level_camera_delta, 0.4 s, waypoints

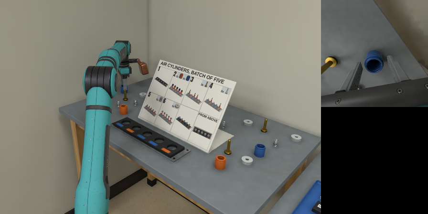R -204 624 1570, 0 100 0, -31 0 95, 56. Base. Camera 664, 1 43 90, 100 -1 0

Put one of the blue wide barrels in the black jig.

R500508500
